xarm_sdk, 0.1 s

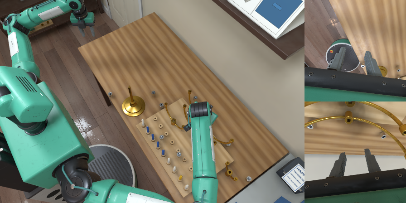R 671 -258 194, 47 10 -88, -25 97 -2, 42. L 445 450 284, 0 0 -100, 80 -60 0, 44. Base. Camera 226 -487 1146, 26 40 -88, 81 -58 -3
right.set_servo_cartesian([670.8, -258.4, 194.0, -178.8, 28.8, -165.2])
right.set_gripper_position(328)
left.set_servo_cartesian([445.3, 450.3, 284.0, 180.0, 0.2, 53.1])
left.set_gripper_position(339)
base.move(0.0, 0.0, 0.0)

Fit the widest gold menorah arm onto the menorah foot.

right.set_servo_cartesian([678.1, -264.6, 182.9, -178.9, 30.5, -174.3])
base.move(0.0, -0.2, 0.0)
